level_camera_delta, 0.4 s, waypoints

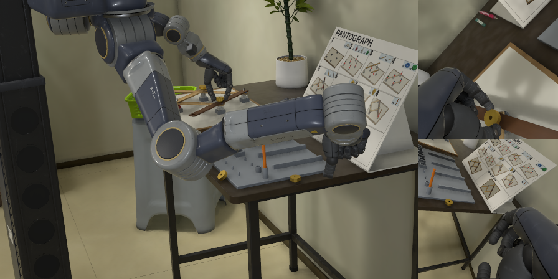R 203 495 1232, -8 95 30, 33 -26 91, 16, tips 18 25 107, 17 68 108, 6 43 74, -10 40 66, -22 39 60. L -2 560 2011, 0 100 2, -99 0 -16, 10, tips 13 -29 125, 16 -63 126, 7 -45 70, -10 -42 62, -21 -41 56. Base. Camera 629, -2 33 94, 100 6 0

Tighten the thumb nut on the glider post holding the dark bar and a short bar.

R500500500500500500501t500500500i500500500m500500500r500500499l500501500 L500500500500500500490t495486497i506513496m500500500r500500500l500500500 B500500500
